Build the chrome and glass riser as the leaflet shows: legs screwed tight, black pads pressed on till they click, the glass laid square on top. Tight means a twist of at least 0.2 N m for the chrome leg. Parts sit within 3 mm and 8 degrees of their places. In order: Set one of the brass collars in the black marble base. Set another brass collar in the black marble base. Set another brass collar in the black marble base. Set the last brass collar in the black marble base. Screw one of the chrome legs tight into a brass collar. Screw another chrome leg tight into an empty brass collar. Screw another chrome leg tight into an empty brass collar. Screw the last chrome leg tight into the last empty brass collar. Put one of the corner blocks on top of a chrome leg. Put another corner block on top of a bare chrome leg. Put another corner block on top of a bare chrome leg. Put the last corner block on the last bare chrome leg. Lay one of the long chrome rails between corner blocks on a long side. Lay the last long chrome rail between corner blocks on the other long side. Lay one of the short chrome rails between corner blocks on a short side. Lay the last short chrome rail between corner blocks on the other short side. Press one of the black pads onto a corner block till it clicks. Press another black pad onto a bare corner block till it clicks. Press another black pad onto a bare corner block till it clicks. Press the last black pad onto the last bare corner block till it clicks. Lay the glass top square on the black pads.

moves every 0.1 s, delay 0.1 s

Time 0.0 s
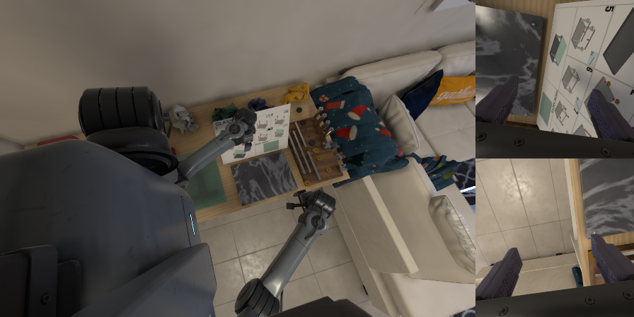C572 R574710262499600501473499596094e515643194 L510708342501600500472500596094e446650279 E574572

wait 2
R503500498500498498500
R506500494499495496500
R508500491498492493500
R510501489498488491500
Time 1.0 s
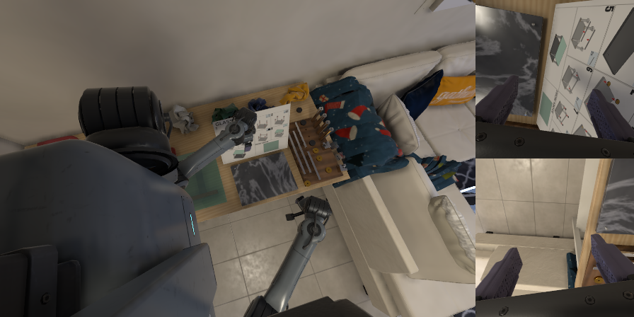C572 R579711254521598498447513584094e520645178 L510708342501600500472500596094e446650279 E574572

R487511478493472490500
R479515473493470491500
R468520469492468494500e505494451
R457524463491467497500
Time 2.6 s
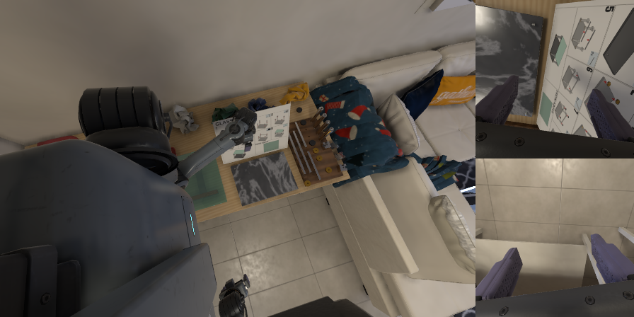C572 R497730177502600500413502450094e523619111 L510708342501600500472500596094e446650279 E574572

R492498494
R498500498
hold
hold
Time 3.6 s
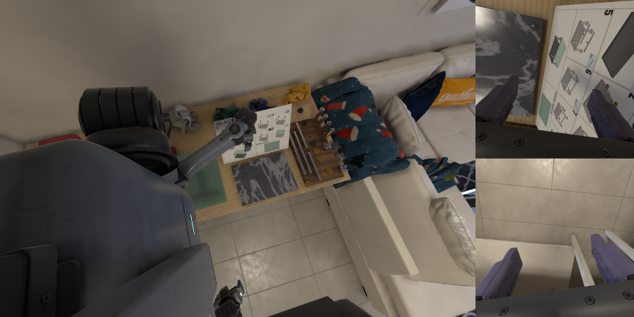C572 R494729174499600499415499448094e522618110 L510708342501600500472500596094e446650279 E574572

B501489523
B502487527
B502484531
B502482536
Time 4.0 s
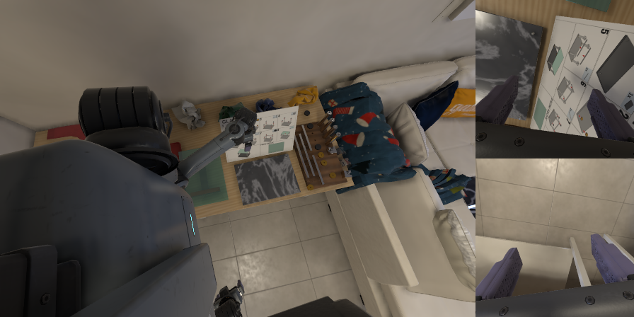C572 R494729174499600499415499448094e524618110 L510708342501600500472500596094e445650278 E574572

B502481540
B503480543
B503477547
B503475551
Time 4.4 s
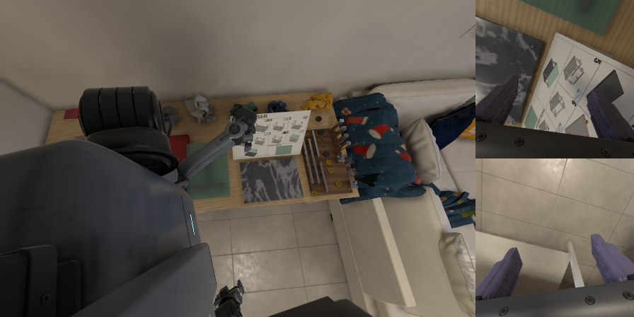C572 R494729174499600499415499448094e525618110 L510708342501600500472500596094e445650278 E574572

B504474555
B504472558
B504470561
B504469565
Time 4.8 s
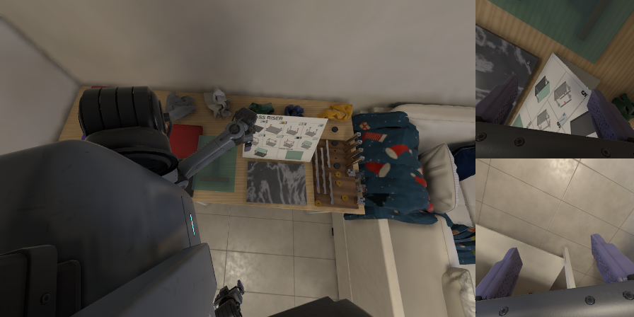C572 R494729174499600499415499448094e522618110 L510708342501600500472500596094e446650279 E574572

B505468568
B506466570
B506465572
B505464575
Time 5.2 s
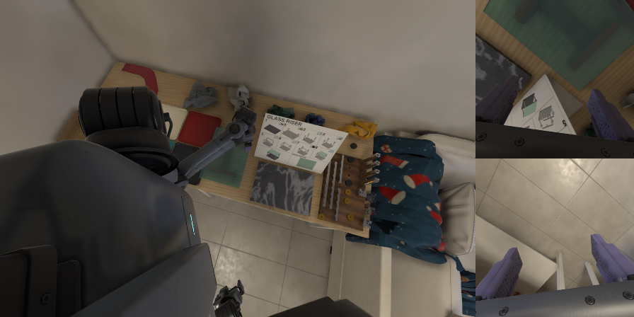C572 R494729174499600499415499448094e526618110 L510708342501600500472500596094e445650277 E574572

B506463577
B506462579
B506461581
B506461582
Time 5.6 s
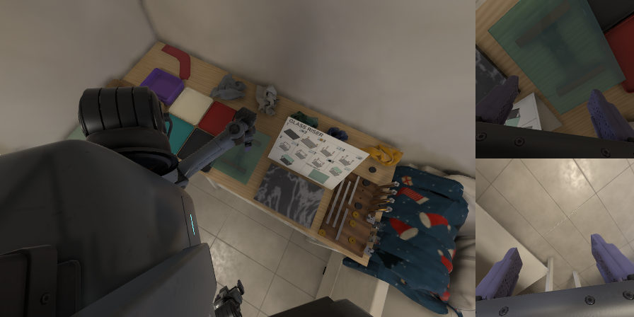C572 R494729174499600499415499448094e522618110 L510708342501600500472500596094e446650279 E574572

B507460584
B507460584
B507459585
B507459586
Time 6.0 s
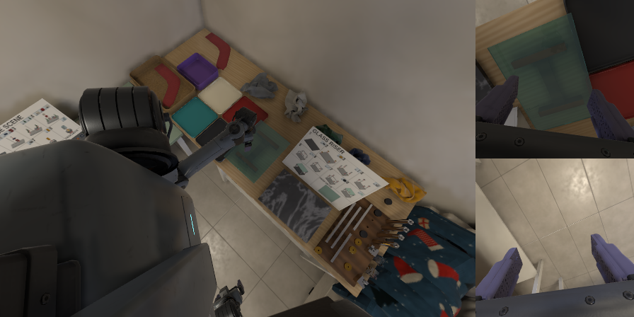C572 R494729174500600499415499448094e522618110 L510708342501600500472500596094e446650279 E574572

B507459586
B507459586
B507459586
B507459585
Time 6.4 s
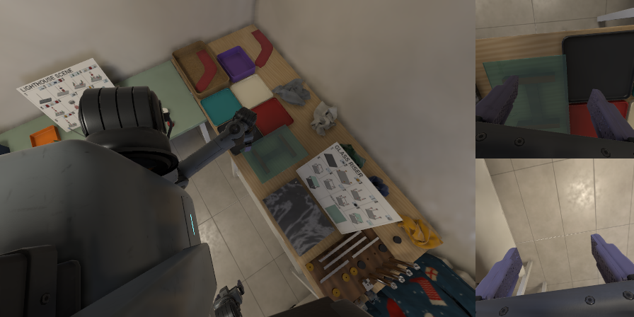C572 R494729174499600499415499448094e522618110 L510708342501600500472500596094e446650279 E574572

B507459585
B506460584
B506460583
B506461582
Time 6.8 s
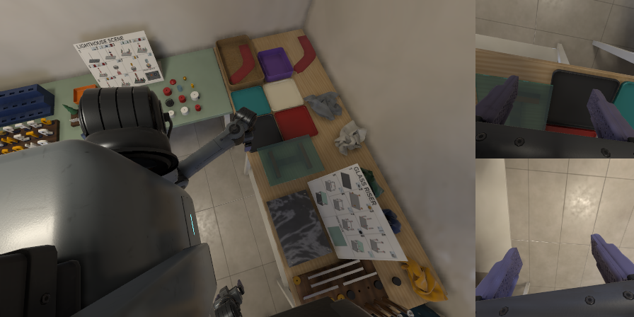C572 R494729174499600499415499448094e522618110 L510708342501600500472500596094e446650279 E574572

B507462580
B506462578
B506463577
B506464575
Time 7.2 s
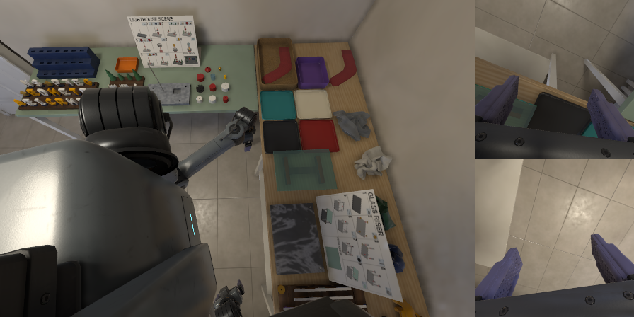C572 R494729174499600499415499448094e522618110 L510708342501600500472500596094e446650279 E574572

B505466572
B505467569
B505468566
B504469564
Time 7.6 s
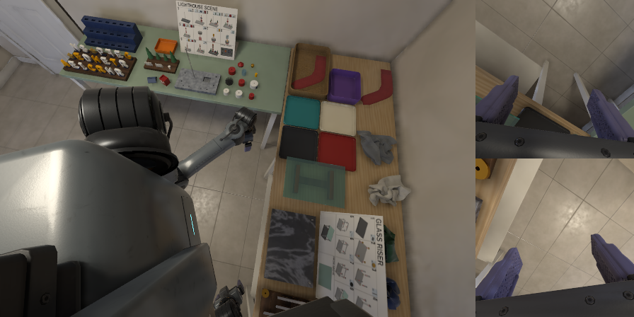C572 R494729174499600499415499448094e526618110 L510708342501600500472500596094e445649277 E574572

B504471561
B504473557
B504474553
B503475550
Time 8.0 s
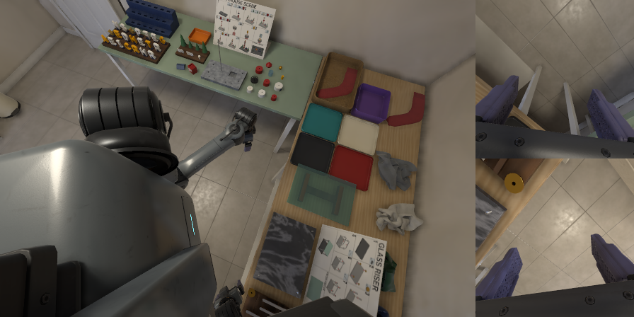C572 R494729174499600499415499448094e522618110 L510708342501600500472500596094e446650279 E574572

B503477547
B502480543
B502482539
B502483535
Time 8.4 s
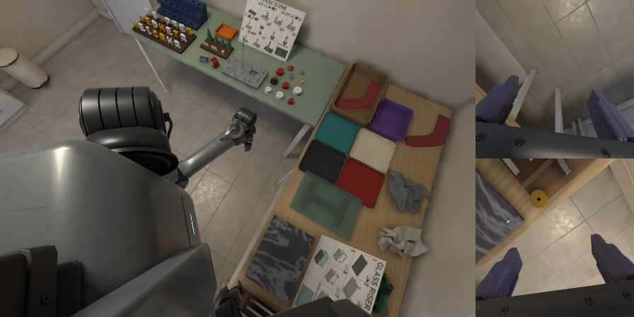C572 R494729174499600499415499448094e524618110 L510708342501600500472500596094e445650278 E574572

B502485530
B501488526
B501490522
B501491517
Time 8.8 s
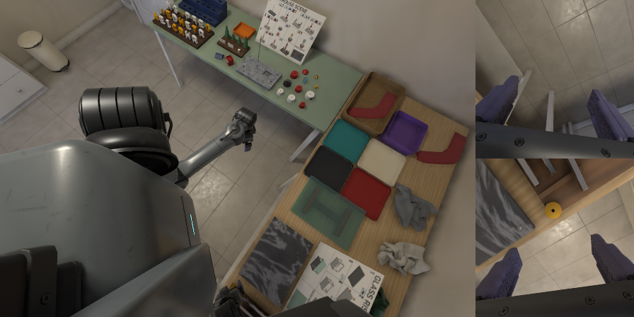C572 R494729174499600499415499448094e522618110 L510708342501600500472500596094e446650279 E574572

B501493513
B500496509
hold
hold
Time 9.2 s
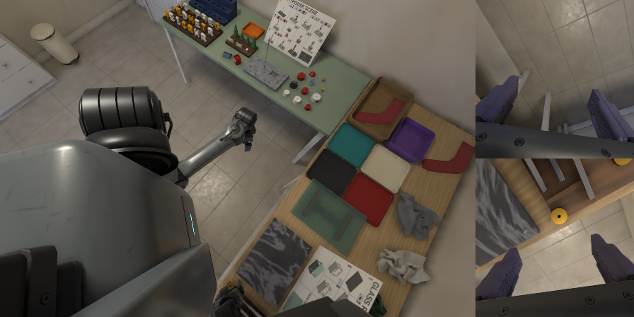C572 R494729174499600499415499448094e522618110 L510708342501600500472500596094e445650279 E574572

hold
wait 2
R500501500 L500501500
R500506500e500506500 L500506500e500506500
R500514500e500514500 L500514500e500514500
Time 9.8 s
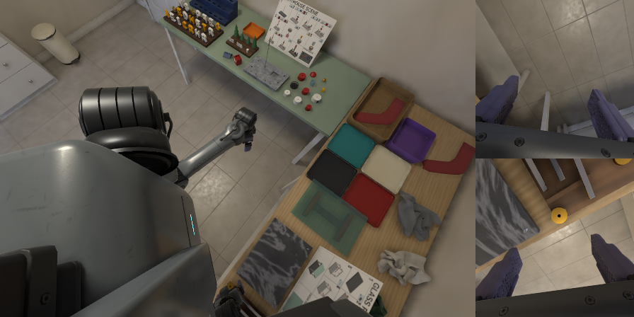C572 R494730174499600499415499448094e522618110 L510708342501600500472500596094e446650279 E574572

R500521500e500520500 L500521500e500520500
R500525500e500523502 L500525500e501521499
R500525500e500523502 L500525500e501521499
R500522500e500521500 L500521500e500521500
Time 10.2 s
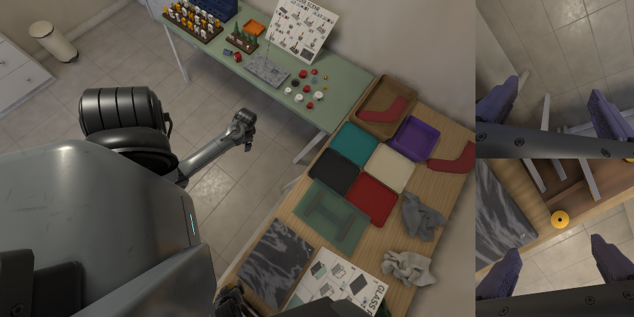C572 R494731174499600499415499448094e522620111 L510710342501600500472500596094e446651279 E574572

R500519500e500520499 L500519500e500521500
R500519500e500520499 L500519500e500521500
R500516500e500518498 L500516500e499521501
R500508500e500511498 L500508500e498514501
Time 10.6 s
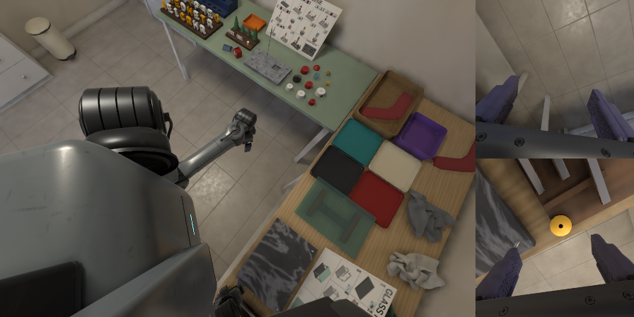C572 R494731174499600499415499448094e522619111 L510710342501600500472500596094e446650279 E574572

R500502500
hold
L500501500
hold
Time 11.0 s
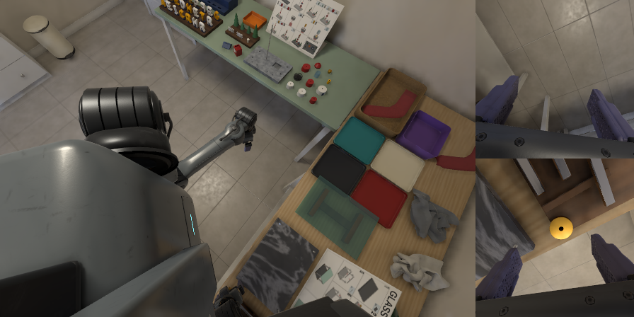C572 R494729174499600499415499448094e522618110 L510708342501600500472500596094e445650279 E574572

hold
E491506
E471505
E443503
E413501
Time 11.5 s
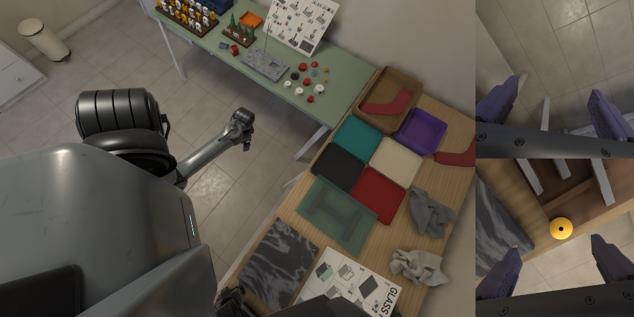C572 R496729174499600499417499445094e527618111 L506708342501600500468500595094e444650277 E572572

E385498
E363495
E348492
E341491
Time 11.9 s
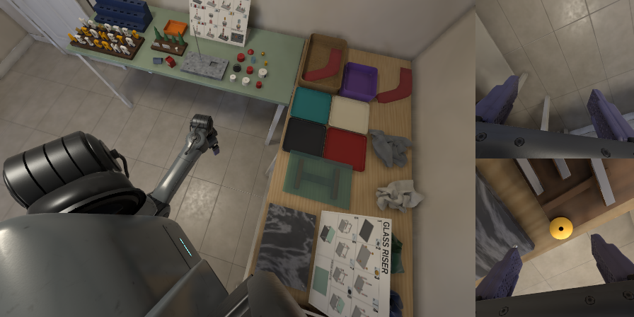C571 R529730179500600499456499410094e587618141 L452708329501600501425500566094e431650241 E542571

E342491
E351492
E368492
E392494
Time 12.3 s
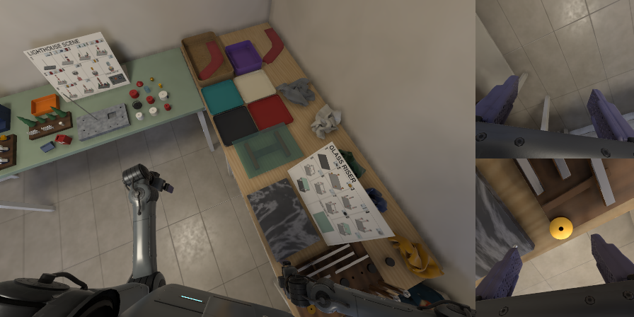C569 R557730203501600499515499401094e626619205 L408709283500600501401500511094e441650199 E507569

E422495
E454497
hold
hold
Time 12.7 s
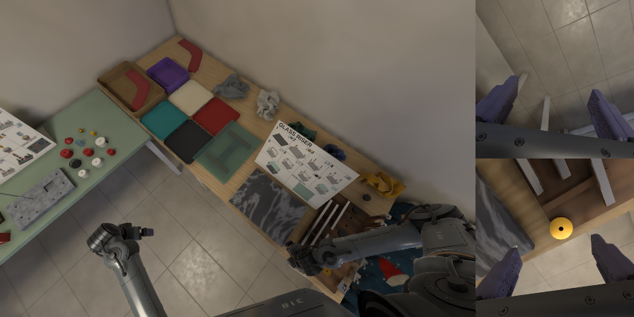C568 R565730226501600499552499415094e629619255 L397709242500600501404500472094e460651178 E484568

hold
hold
hold
hold
R505497500500498500460
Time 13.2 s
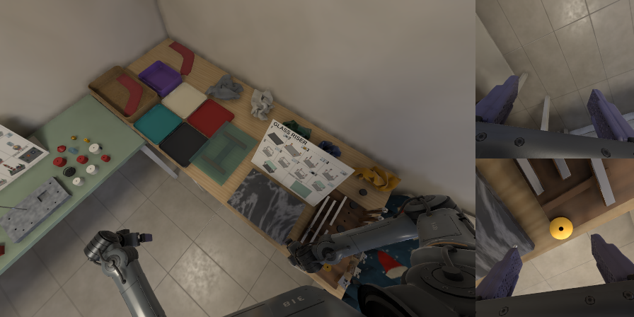C568 R565730228501600499554499416094e628619258 L397709239500600501405500469094e461651177 E483568

R511495499500496500500
R512495499500496500500
R510495499500496500500
hold
